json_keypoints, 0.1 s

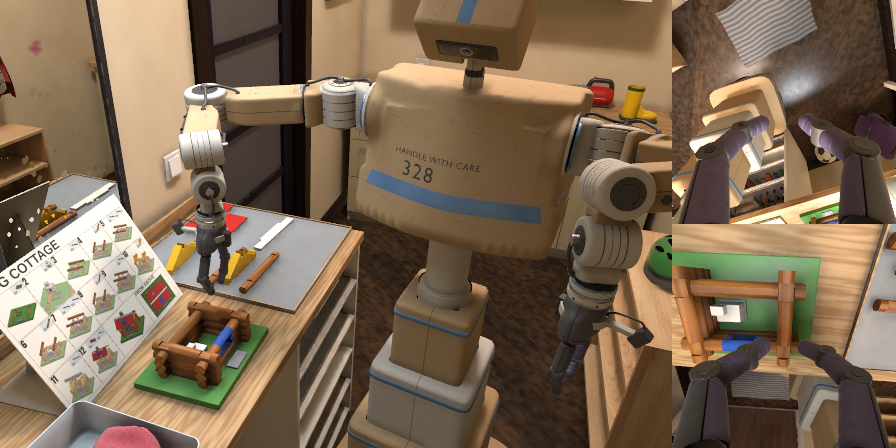R 331 -413 155, 1 0 -100, -98 -20 -1, 26, tips 0 -21 146, 0 21 146. L 372 289 257, 0 0 -100, 97 -25 0, 29, tips 0 23 146, 0 -22 147. Base. Camera 1085 265 841, -78 -40 -48, -47 88 3
{"right": {"points": [329.6, -412.5, 274.9, 353.5, -408.4, 155.1, 308.4, -417.5, 154.7], "thumb": [0.0, -21.4, 145.6], "index": [0.0, 21.2, 146.2]}, "left": {"points": [372.2, 288.9, 376.7, 395.6, 282.8, 256.7, 348.6, 295.1, 256.7], "thumb": [0.0, 22.9, 145.7], "index": [0.0, -22.3, 146.8]}, "base": [0.0, 0.0, 0.000]}

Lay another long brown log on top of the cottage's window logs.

{"right": {"points": [329.9, -412.3, 285.5, 353.8, -408.2, 165.7, 308.6, -417.4, 165.3], "thumb": [0.0, -20.8, 145.6], "index": [0.0, 20.6, 146.1]}, "left": {"points": [371.9, 288.4, 387.5, 395.3, 282.4, 267.4, 348.3, 294.7, 267.5], "thumb": [0.0, 22.6, 145.7], "index": [0.0, -22.4, 146.7]}}
